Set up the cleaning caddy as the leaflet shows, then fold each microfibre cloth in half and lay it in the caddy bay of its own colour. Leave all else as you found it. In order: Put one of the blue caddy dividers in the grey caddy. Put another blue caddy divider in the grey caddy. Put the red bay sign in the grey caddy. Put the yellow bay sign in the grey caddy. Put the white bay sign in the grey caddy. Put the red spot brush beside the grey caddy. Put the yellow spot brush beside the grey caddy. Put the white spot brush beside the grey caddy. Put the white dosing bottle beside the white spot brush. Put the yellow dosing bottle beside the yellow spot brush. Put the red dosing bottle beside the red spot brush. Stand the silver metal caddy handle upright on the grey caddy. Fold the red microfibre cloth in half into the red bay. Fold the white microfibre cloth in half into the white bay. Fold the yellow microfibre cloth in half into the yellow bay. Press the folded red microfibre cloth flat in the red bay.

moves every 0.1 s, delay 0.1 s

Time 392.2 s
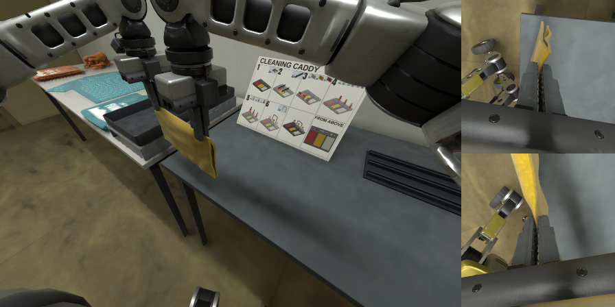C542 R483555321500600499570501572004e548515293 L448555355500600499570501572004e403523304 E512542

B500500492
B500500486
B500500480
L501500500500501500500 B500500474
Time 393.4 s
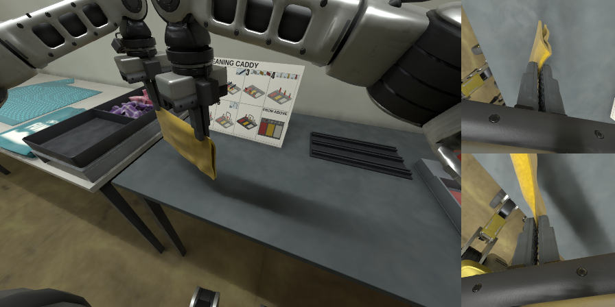C542 R484555321500600499570501572004e547515295 L448555355500600499570501571004e401523302 E512542

R501500500 B500500430
R501500500501501499500 B500500427
L500499499501501500500 B500500424
R500500500500500500500 B500500420
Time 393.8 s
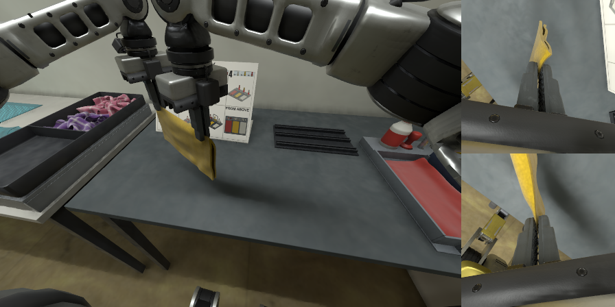C542 R484555321500600499570500571004e549514293 L449555355500600499570501571004e403523305 E512542

B500500418
B500500416
L500500500 B500500415
B500500414
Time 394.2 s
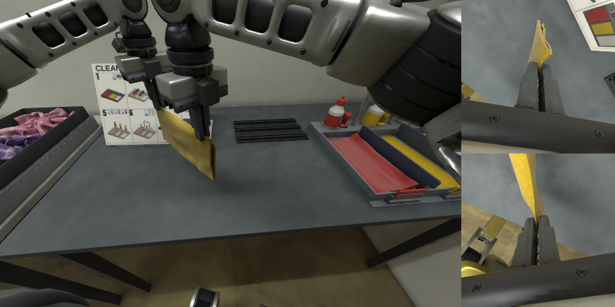C542 R484555321500600499570500571004e546515295 L449555355500600500571500571004e400522301 E512542

B500500414
B500500414
L500500500 B500500414
B500500414
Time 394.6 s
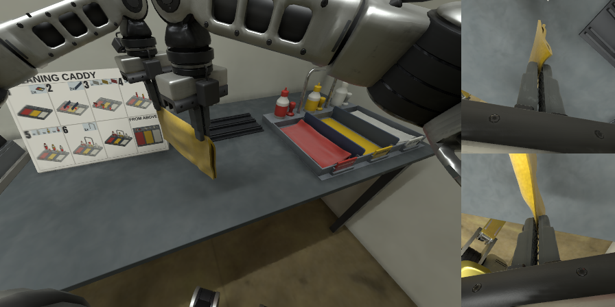C542 R484555321500600499570501571004e549515293 L449555355500600500570500571004e403522304 E512542

B500500415
B500500417
B500500419
B500500422
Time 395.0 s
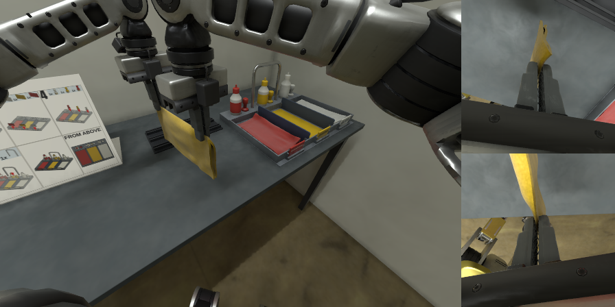C542 R484555321500600499570501571004e547515295 L449555355500600500570500571004e400522301 E512542

B500500424
B500500427
B500500431
B500500435
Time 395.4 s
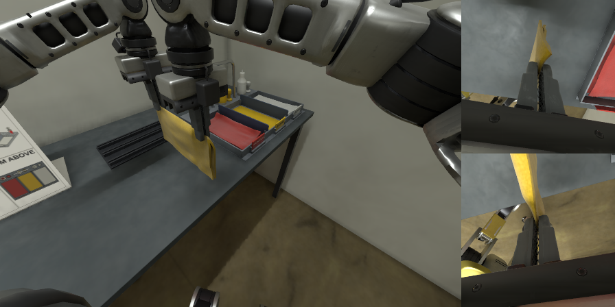C542 R484555321500600499570501571004e547515295 L449555355500600500570500571004e401523302 E512542

B500500439
L499500500500500500500 B500500443
B500500448
B500500454
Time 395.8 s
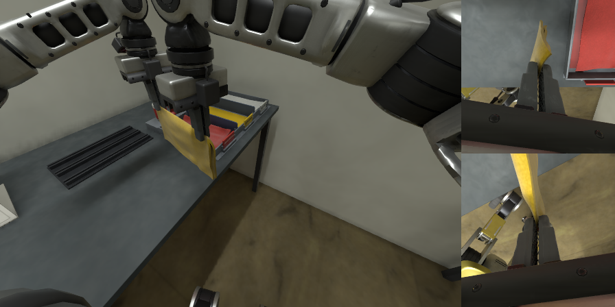C542 R484555321500600499570501571004e547515295 L448555355500600500570501571004e401523302 E512542

R499500499 B500500459
B500500464
B500500470
B500500476
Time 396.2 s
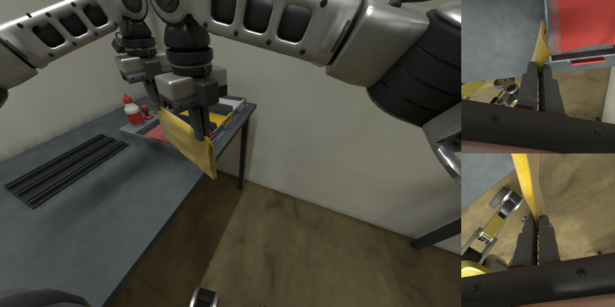C542 R483555321500600499570500571004e548515294 L448555355500600500570501571004e402523303 E512542

L499500499 B500500481
B500500487
R499500500 L499500500 B500500494
L499500500500500500500 B503500499
